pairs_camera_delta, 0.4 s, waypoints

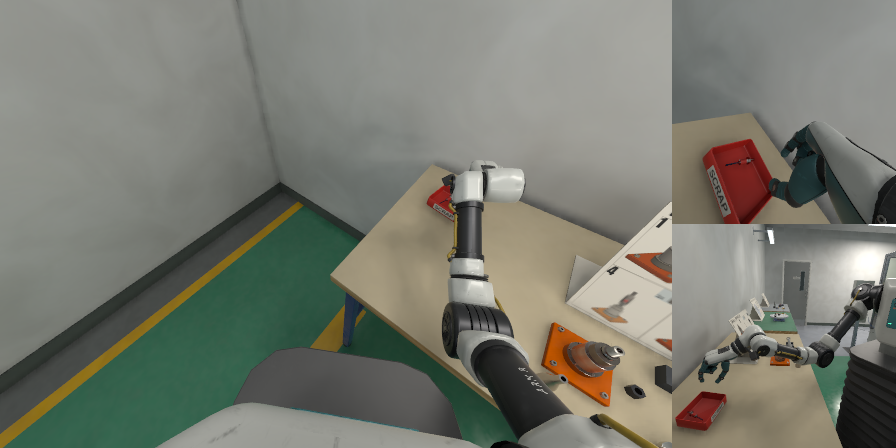R 407 -112 730, 21 35 91, 23 -92 30, 21, tips 15 22 124, 15 72 125, 7 44 74, -10 40 66, -22 39 60. Base. Camera 628, 0 -63 -78

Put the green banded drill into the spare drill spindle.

position x=-12 y=+10 z=-70 rotation rx=-1.3 ry=-6.4 rz=+4.2 grip=+1 thumb thumb_x=+0 thumb_y=-1 thumb_z=+0 index index_x=+0 index_y=+0 index_z=+0 middle middle_x=+0 middle_y=+0 middle_z=+0 ring ring_x=+0 ring_y=+0 ring_z=+0 little little_x=+0 little_y=+0 little_z=+0 | base forward=+0 left=+0 turn_left=+0.0
